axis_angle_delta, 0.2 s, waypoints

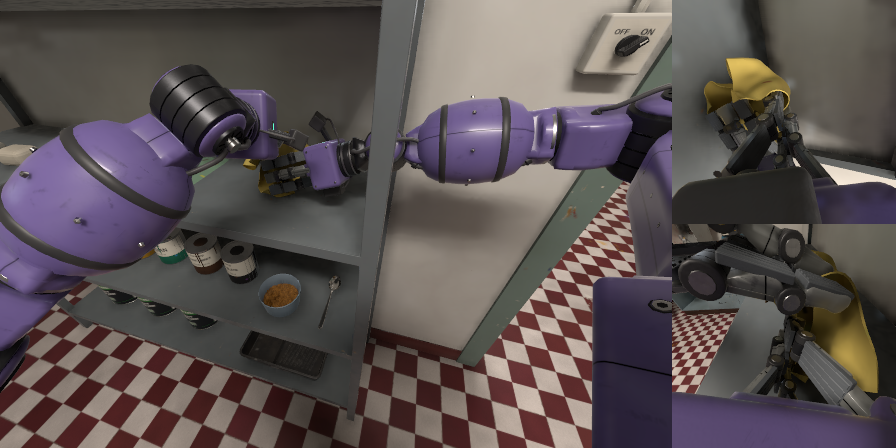R 703 -157 972, 65 68 -34, 64 -73 -26, 0. L 712 -177 1055, 77 -50 -41, 34 -22 91, 0. Camera 214 -42 1231, 68 -38 -62, -48 -87 0

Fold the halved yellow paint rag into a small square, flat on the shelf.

right position: -0.2 0.2 0.1; rotation: -0.45 -0.82 0.35 4.3
left position: 0.0 0.0 0.0; gripper: 0.1
